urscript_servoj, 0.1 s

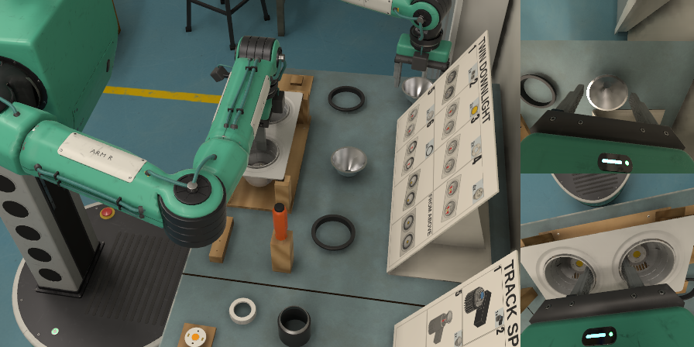R joints 83 17 -87 106 84 -93 -92, 491 21 879, 0 0 -100, 0 100 0, 55. L joints 81 20 -78 42 -102 90 -79, 807 251 852, 0 0 -100, 98 -17 0, 87. Torso joints 563. Base. Camera 738 -957 1868, -18 65 -74, 98 19 -6
servoj([1.4471, 0.2975, -1.5219, 1.8446, 1.4598, -1.6158, -1.5990]) # right
rq_move(128) # right
servoj([1.4218, 0.3436, -1.3675, 0.7280, -1.7799, 1.5631, -1.3740]) # left
rq_move(54) # left
set_torso([0.563])
set_base([0.000, 0.000, 0.0000])

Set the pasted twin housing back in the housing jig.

rq_move(151) # right
servoj([1.4217, 0.3441, -1.3675, 0.7291, -1.7800, 1.5630, -1.3735]) # left
set_base([0.000, 0.000, -0.0002])
